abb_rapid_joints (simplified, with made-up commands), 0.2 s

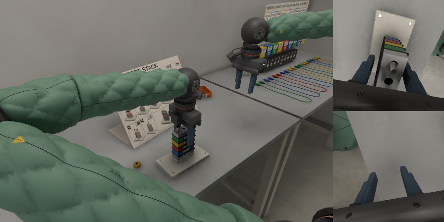R joints 126 29 -102 110 -59 86 -36, 631 8 220, 0 0 -100, 93 38 0, 46. L joints 146 59 -134 133 114 -79 173, 539 284 107, 0 0 -100, -93 -38 0, 54. Torso joints 478. Camera -14 489 561, 83 -22 -51, -26 -96 -2
T_ROB_R: MoveAbsJ [126.0,29.0,-102.0,109.7,-58.9,85.8,-36.0], v10, fine, tool0;
T_ROB_R: g_MoveTo 46.2;
T_ROB_L: MoveAbsJ [146.5,59.2,-134.1,132.8,113.7,-78.5,172.7], v10, fine, tool0;
T_ROB_L: g_MoveTo 53.7;
Set_torso [477.7];

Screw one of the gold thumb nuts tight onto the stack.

T_ROB_L: MoveAbsJ [145.9,60.1,-129.8,131.7,115.7,-82.3,172.7], v150, fine, tool0;
